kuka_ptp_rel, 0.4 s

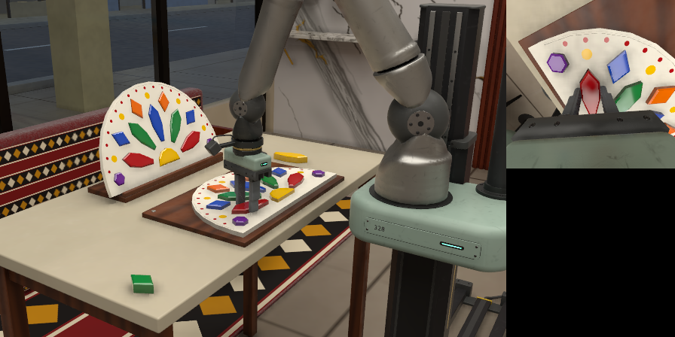R joints 67 25 -7 136 9 19 -64, 141 -332 36, 0 0 -100, -30 -95 0, 35. Torso joints 489. Base. Camera 1150 329 527, -80 -51 -32, -54 84 1

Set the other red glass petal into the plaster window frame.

PTP_REL {A1 0.12, A2 0.21, A3 0.08, A4 -0.08, A5 0.07, A6 -0.02, A7 -0.09}
GRIP(49.4)
